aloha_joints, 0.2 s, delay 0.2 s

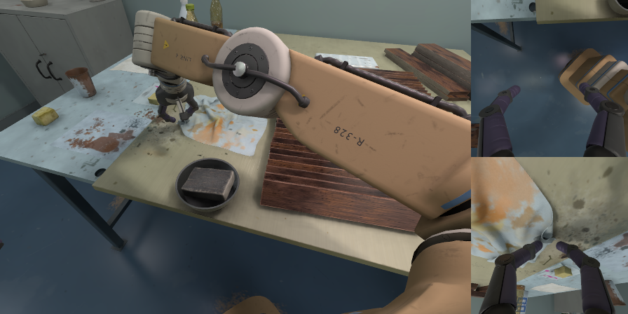R joints 109 -16 -143 23 -56 36 62, 656 -144 809, 42 -5 -91, 13 99 0, 22, tips 0 -20 146, 0 19 147. L joints 136 37 -96 112 -84 31 -146, 388 212 929, 14 -15 -98, -71 -71 0, 100, tips 0 58 146, 0 -58 147. Torso joints 310. Camera 119 -38 1179, 61 -34 -72, -48 -88 0
[2.380, 0.641, -1.671, 1.958, -1.464, 0.534, -2.552, 0.79, 0.000, 0.058, 0.146, 0.000, -0.058, 0.147, 1.899, -0.271, -2.502, 0.393, -0.982, 0.635, 1.083, 0.17, 0.000, -0.020, 0.146, 0.000, 0.019, 0.147, 0.310]

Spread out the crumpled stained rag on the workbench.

[2.381, 0.641, -1.671, 1.956, -1.465, 0.536, -2.554, 0.79, 0.000, 0.059, 0.146, 0.000, -0.058, 0.147, 1.879, -0.274, -2.518, 0.384, -0.959, 0.631, 1.098, 0.17, 0.000, -0.019, 0.146, 0.000, 0.019, 0.147, 0.309]
